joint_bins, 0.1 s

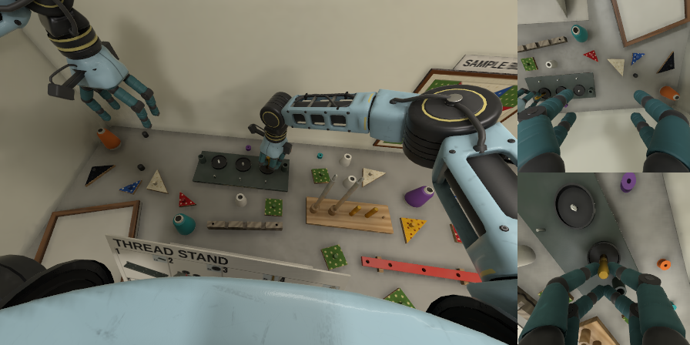R joints 88 7 -115 71 97 -66 93, 499 -7 64, 0 0 -100, 87 -50 0, 7, tips 18 -11 130, 19 11 131, -19 5 130, -19 -5 130. L joints 121 69 -107 109 -76 98 121, 434 317 313, 0 -1 -100, 13 99 -1, 80, tips 18 48 131, 19 -48 131, -19 -49 131, -19 48 131. Torso joints 739. Base. Head 5 59. Camera 122 8 624, 51 4 -86, 9 -100 0

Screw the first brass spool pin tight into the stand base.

128 128 128 129 128 128 143 0 128 128 128 128 128 128 128 128 128 128 128 128 128 128 128 128 128 128 128 185 128 128 128 128 128 128 128 128 128 128 128 128 128 128 128 128 128 128
